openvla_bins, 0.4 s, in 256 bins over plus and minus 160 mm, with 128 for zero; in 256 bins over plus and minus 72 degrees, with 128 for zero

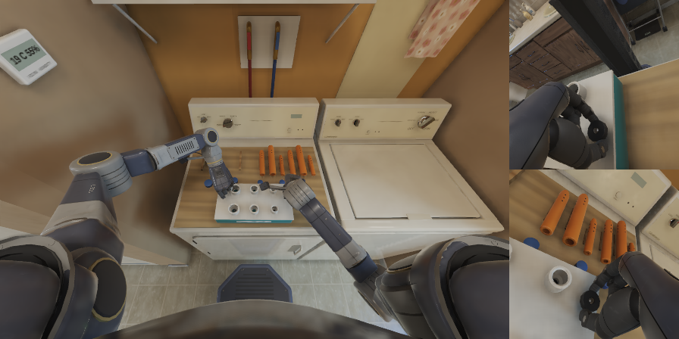R 133 94 708, 0 57 82, 21 -80 56, 14, tips 16 27 124, 16 67 125, 6 45 63, -10 43 56, -22 42 51. L -137 95 711, 1 57 82, -41 -75 53, 13, tips 14 -28 124, 15 -67 125, 6 -45 63, -10 -42 56, -22 -42 51. Base. Head 0 55. Camera 1627, 0 -57 -82

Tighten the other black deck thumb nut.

129 128 129 128 116 112 37 127 119 130 127 137 130 128 128 128 128 128 128 128 128 128 128 128 128 128 118 113 35 127 137 130 126 118 130 128 128 128 128 128 128 128 128 128 128 128 128 128 128
